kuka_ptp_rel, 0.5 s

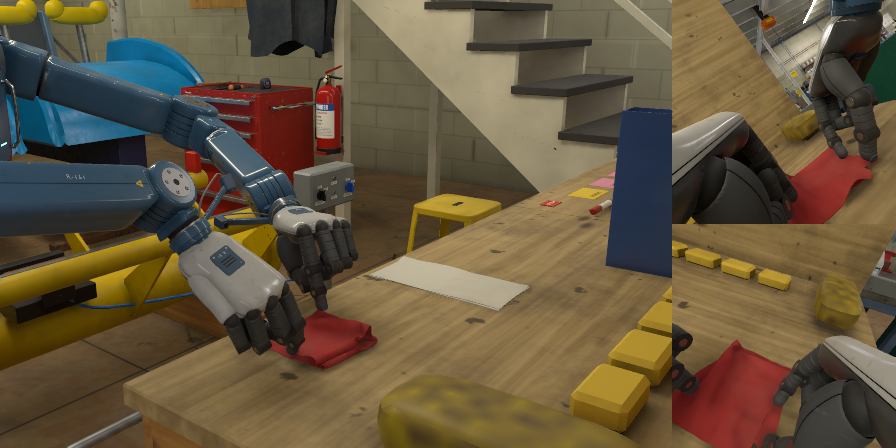R joints 64 73 -82 121 34 -69 116, 689 -407 880, 23 27 -93, 67 -74 -5, 20, tips 21 38 176, 31 96 178, 1 62 105, -14 57 94, -30 56 85. L joints 70 12 -93 79 52 -7 21, 771 -307 903, 23 -54 -81, -32 74 -59, 0, tips 30 -63 114, 24 -68 177, 9 -62 106, -14 -57 94, -32 -55 85. Torso joints 380. Camera 681 -1382 1345, 10 96 -28, 99 -11 -1

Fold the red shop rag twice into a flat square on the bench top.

R: PTP_REL {A1 -0.51, A2 -0.15, A3 -0.13, A4 -0.22, A5 -0.56, A6 0.32, A7 0.33}
R: GRIP(0.0)
R: SET_thumb({thumb_x 1.9, thumb_y 25.5, thumb_z -7.1})
R: SET_index({index_x -2.2, index_y -19.8, index_z -6.2})
R: SET_middle({middle_x 5.5, middle_y -0.6, middle_z -9.4})
R: SET_ring({ring_x 0.1, ring_y 0.6, ring_z -6.8})
R: SET_little({little_x 1.0, little_y 1.4, little_z -7.5})
L: PTP_REL {A1 0.06, A2 -0.05, A3 -0.08, A4 -0.08, A5 0.06, A6 0.05, A7 0.02}
